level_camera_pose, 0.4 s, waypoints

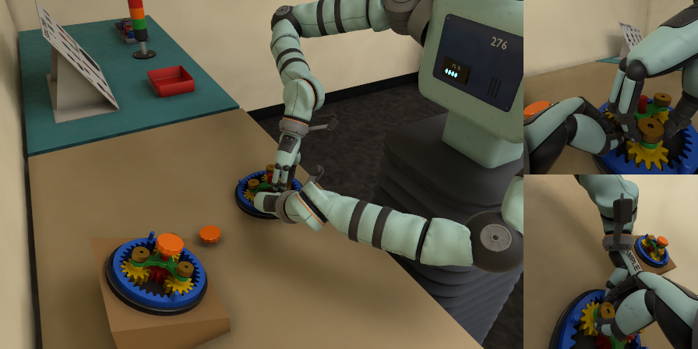R 55 568 728, 0 100 0, -49 0 -87, 22, tips 13 22 104, 18 57 106, 3 56 105. L 19 607 706, 11 73 68, 99 1 -16, 0, tips 17 -35 103, 15 -41 103, 5 -36 56. Base. Camera 620, 0 60 80, 100 0 0
R514642432500600500451500413022t500500500i500500500m500500500 L505652426511573568599501484000t500500500i500500500m500500500 B500500500

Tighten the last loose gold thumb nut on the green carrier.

R513642432501600501410501456000t504531487i499480492m501488495 L505654426511573567599500483000t497493497i500504499m501499498
